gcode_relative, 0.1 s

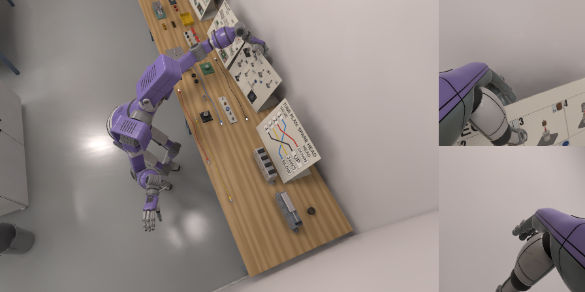R 360 -562 197, 44 -76 -48, 3 -53 85, 96, tips 15 -12 123, 21 106 124, 4 106 125, -13 107 122. L 590 602 279, 36 -35 -86, -78 -62 -7, 48, tips 15 -16 125, 21 -78 126, 4 -78 125, -12 -78 121. Base. Camera 702 -704 1514, -12 44 -89, 95 31 2

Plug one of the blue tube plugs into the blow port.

T2 G91 G1 X-3.9 Y4.0 Z10.1 A0.0 B0.0 C0.0 S47.0
